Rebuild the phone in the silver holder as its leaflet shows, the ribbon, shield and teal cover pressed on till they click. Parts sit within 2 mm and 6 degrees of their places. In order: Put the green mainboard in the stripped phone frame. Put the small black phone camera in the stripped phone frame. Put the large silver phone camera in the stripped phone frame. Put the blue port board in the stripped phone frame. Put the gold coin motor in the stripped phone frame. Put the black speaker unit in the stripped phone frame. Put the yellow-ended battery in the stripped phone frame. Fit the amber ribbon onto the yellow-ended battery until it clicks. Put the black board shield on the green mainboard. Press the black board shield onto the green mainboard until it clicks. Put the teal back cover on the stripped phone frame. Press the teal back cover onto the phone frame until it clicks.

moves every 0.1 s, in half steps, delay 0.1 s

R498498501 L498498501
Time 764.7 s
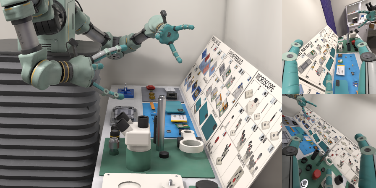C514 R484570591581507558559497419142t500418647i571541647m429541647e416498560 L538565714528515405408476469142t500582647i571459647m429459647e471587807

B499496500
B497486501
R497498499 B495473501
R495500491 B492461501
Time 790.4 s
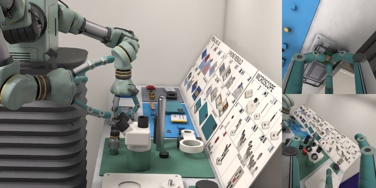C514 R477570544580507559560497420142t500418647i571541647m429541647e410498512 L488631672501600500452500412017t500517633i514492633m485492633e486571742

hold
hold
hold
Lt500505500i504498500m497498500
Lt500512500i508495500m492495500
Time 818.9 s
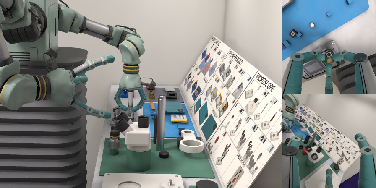C514 R477570544580507559560497420142t500418647i571541647m429541647e410498512 L495625670500600500502500400023t500519632i517490632m483490632e488568740

hold
L509498516500512500500t500499500i499501499m502501499
L519498531500522500500t500494497i492505495m509505495
L529498544500534500500t500499500i498501499m502501499
L534498550499544498500t500494497i492505495m508505495
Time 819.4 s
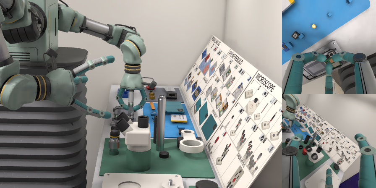C514 R477570544580507559560497420142t500418647i571541647m429541647e410498512 L498625674500600500490500401014t500516631i512493630m488493630e488566743

L535498551499550498500t500502502i503499503m498499503
L536498553500552500500t500497499i497502499m504502499
L535498551500552500500t500503503i504498504m496498504
L535496551500552500500m497498502
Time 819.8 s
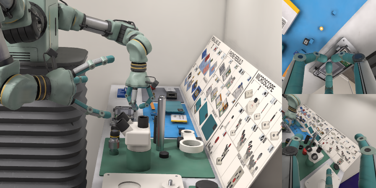C514 R477570544580507559560497420142t500418647i571541647m429541647e410498512 L504625683500600500462500407012t500515632i512493631m488493631e486561749

L536498553500552500500
L536498553500552500500t500501500e487476530
L534498554500552500500e486480528
L533498552500552500500
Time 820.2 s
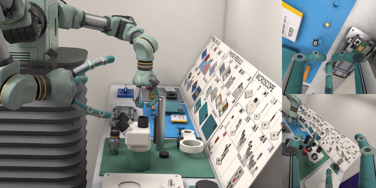C514 R477570544580507559560497420142t500418647i571541647m429541647e410498512 L509625690500600500440500420017t500517633i514492633m486492632e483557755

L535498551499552498500
L535498551499552498500
L535502551499552498500
L533508548500550500500
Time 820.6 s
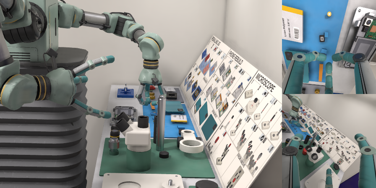C514 R477570544580507559560497420142t500418647i571541647m429541647e410498512 L515625698500600500420500440017t500517632i514492633m486492632e481553759

L528516542500542500500
L519522531500532500500
L510518518
hold
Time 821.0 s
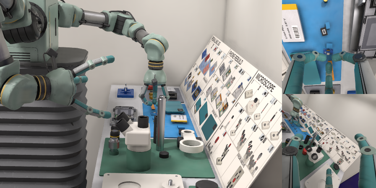C514 R477570544580507559560497420142t500418647i571541647m429541647e410498512 L519628703500600500410500457017t500517632i514492633m486492632e480553760

hold
hold
hold
L498500501502512495500t500508500i507496500m493496500
L497500499502522487500t500510501i509494500m491495500
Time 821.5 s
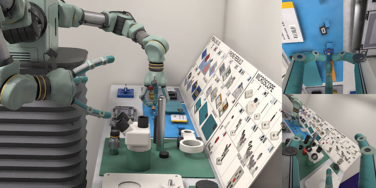C514 R477570544580507559560497420142t500418647i571541647m429541647e410498512 L519629704500600500409500459020t500518633i515491633m485491633e480553760

L498498496504532482500t500508500i508495500
L498498496504536482500t500504500
L496498497506538481500
L496498497506538481500
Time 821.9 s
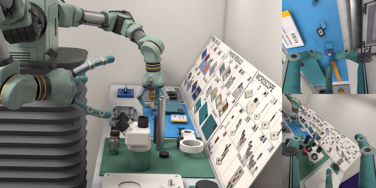C514 R477570544580507559560497420142t500418647i571541647m429541647e410498512 L519629703510599501403510477037t500527633i523487633m477487633e479552761

L496498497503538480500
L498498496504534482500
L499498498502524487500
hold
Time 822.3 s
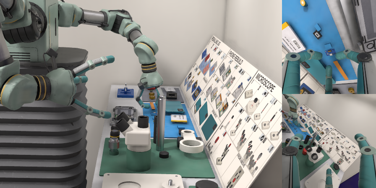C514 R477570544580507559560497420142t500418647i571541647m429541647e410498512 L519629702520598501402520497038t500527633i523486633m477487633e478551763

hold
L498498501
hold
hold
L496508502
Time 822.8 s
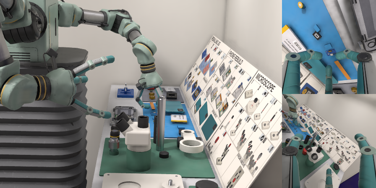C514 R477570544580507559560497420142t500418647i571541647m429541647e410498512 L519629702521598501402521498038t500527633i523486633m477487633e478551763

L496518502
L496526502
L498524501
L498520501
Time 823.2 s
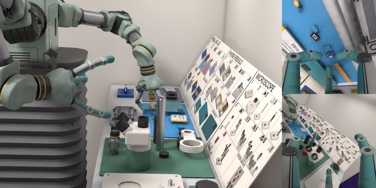C514 R477570544580507559560497420142t500418647i571541647m429541647e410498512 L519633702521598501402521498038t500527633i523486633m477487633e478553762

L498514501
L504506503
L510502501
L514498501
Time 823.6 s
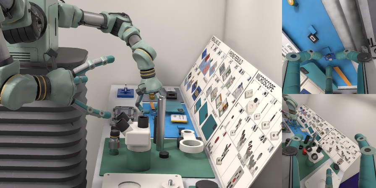C514 R477570544580507559560497420142t500418647i571541647m429541647e410498512 L520635702521598501402521498038t500527633i523486633m477487633e478554762

L517498502
L517498502
L514498501
L507496501
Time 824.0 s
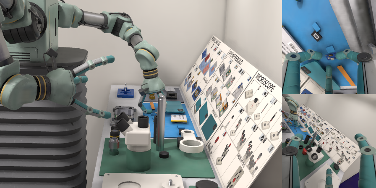C514 R477570544580507559560497420142t500418647i571541647m429541647e410498512 L523635702521598501402521498038t500527633i523486633m477487633e479554761

L498494501
L496488502
L495480503
L496470502
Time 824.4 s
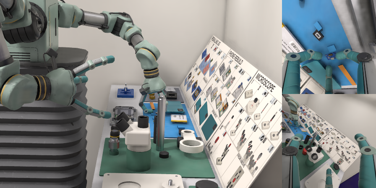C514 R477570544580507559560497420142t500418647i571541647m429541647e410498512 L523633702521598501402521498038t500527633i523486633m477487633e479553761

L496466502
L498464501
L498466501
L498474501
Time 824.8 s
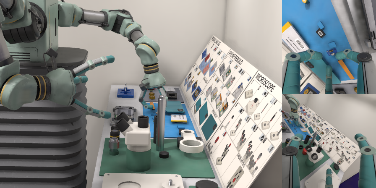C514 R477570544580507559560497420142t500418647i571541647m429541647e410498512 L523628702521598501402521498038t500527633i523486633m477487633e479550762

hold
hold
hold
hold
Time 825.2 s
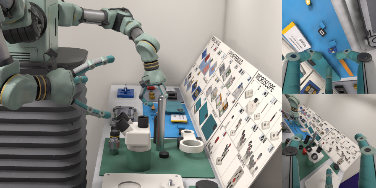C514 R477570544580507559560497420142t500418647i571541647m429541647e410498512 L523627702521598501402521498038t500527633i523486633m477487633e479549762

L496498505498488505500t500495500i496502500m504502500
L495498507499478510500t500494500i491505500m509505500
L493500508498468517500i495503500m504503500
L493502508497462520500t500497500i495503500m504503500
L497504506495460521500t500497500i497502500m503502500
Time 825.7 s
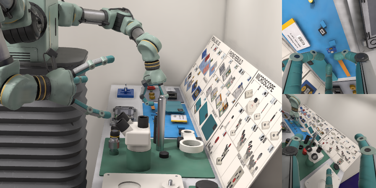C514 R477570544580507559560497420142t500418647i571541647m429541647e410498512 L522627703513599502402514484025t500521633i517490633m483490633e480550761

L498506505494458519500t500497500
L499508503494460517500t500496500
L497510504495464516500t500497498i494503497m505503497
L496508502495476512500t500498500i499500500m501500500
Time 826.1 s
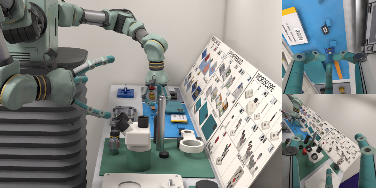C514 R477570544580507559560497420142t500418647i571541647m429541647e410498512 L521628704504600501407504464018t500517633i515492633m486492633e481551759

Lm499499500
L499500503i502499501m498499501
hold
Li501500500
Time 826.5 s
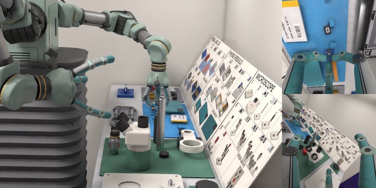C514 R477570544580507559560497420142t500418647i571541647m429541647e410498512 L521629704500600500410500457016t500516633i513492633m486492632e481552759

hold
Lt500504500i504498500m497498500
L497498499506496506500t500511500i509495500m491494500
L498498496509492513500
L499496494512490518500
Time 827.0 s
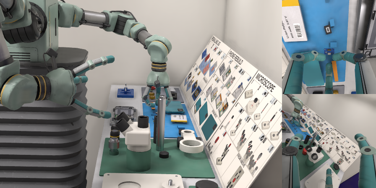C514 R477570544580507559560497420142t500418647i571541647m429541647e410498512 L521629704498600501410499456029t500523633i519489633m481489632e482552757

L501496493513488520500
L501496493513488520500
L499498494513488520500
L498498496
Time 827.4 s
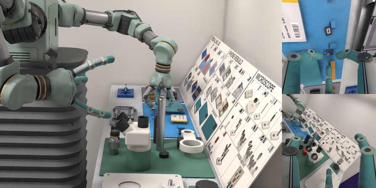C514 R477570544580507559560497420142t500418647i571541647m429541647e410498512 L521629703487599507414492450038t500527633i523487633m477486632e487551750

Le512504480
hold
hold
L498498501
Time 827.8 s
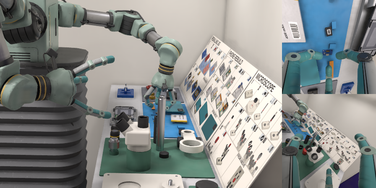C514 R477570544580507559560497420142t500418647i571541647m429541647e410498512 L521629702482598510415490448038t500527633i523487633m477486632e489551749

hold
L498500501
L498510501
L498520501501500502500
L498526501
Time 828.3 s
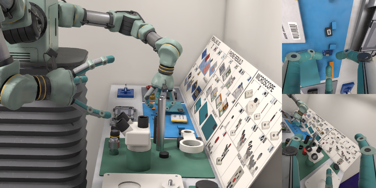C514 R477570544580507559560497420142t500418647i571541647m429541647e409498512 L521631702482598510415490448038t500527633i523487633m477486632e489552748

L498524501
L498520501
L496512502
L491506505
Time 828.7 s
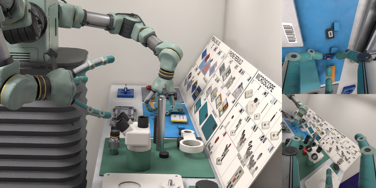C514 R477570544580507559560497420142t500418647i571541647m429541647e410498512 L521634702481598511415489448038t500527633i523487633m477486632e489554747

L487502509
L482500512
L479498512
L477498513
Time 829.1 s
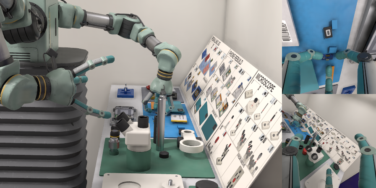C514 R477570544580507559560497420142t500418647i571541647m429541647e410498512 L519635703481598511415490448038t500527633i523487633m477486632e488554749

L475498514
L476498515
L475498514
L478498514
